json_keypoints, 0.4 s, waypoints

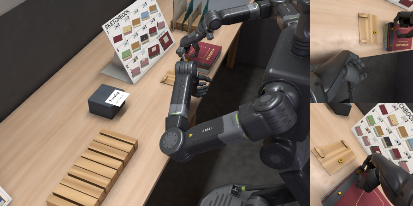R 479 -323 56, -1 0 -100, 92 39 0, 12, tips 17 28 107, 18 66 108, 7 44 74, -10 40 66, -22 39 59. L 321 -136 89, -57 -73 -38, -57 1 82, 18, tips 15 -30 125, 21 -64 126, 4 -63 126, -12 -64 122, -27 -66 109. Base. Camera 5 1027 1016, 33 -68 -66, -90 -43 0
{"right": {"points": [480.1, -322.9, 175.8, 464.5, -329.0, 55.9, 494.1, -316.2, 55.7], "thumb": [17.0, 27.9, 106.5], "index": [17.8, 66.3, 108.0], "middle": [6.6, 43.9, 74.2], "ring": [-9.9, 40.1, 65.6], "little": [-21.6, 38.9, 59.5]}, "left": {"points": [388.8, -48.0, 134.7, 309.9, -135.4, 104.7, 331.8, -135.8, 73.0], "thumb": [15.0, -29.9, 124.7], "index": [20.7, -63.5, 125.6], "middle": [4.0, -63.2, 125.6], "ring": [-12.2, -63.7, 121.9], "little": [-27.2, -65.8, 109.5]}, "base": [0.0, 0.0, 0.000]}

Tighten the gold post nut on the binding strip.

{"right": {"points": [481.3, -321.8, 175.6, 472.1, -335.7, 55.7, 488.7, -308.3, 55.5], "thumb": [17.0, 28.0, 106.5], "middle": [6.6, 43.9, 74.3], "ring": [-10.0, 40.2, 65.8], "little": [-21.4, 38.9, 59.5]}, "left": {"points": [389.1, -47.6, 134.7, 310.3, -135.0, 104.4, 332.2, -135.4, 72.9], "thumb": [14.9, -30.0, 124.7], "middle": [4.0, -63.9, 125.6], "ring": [-12.2, -64.4, 121.9], "little": [-27.2, -65.9, 109.4]}}
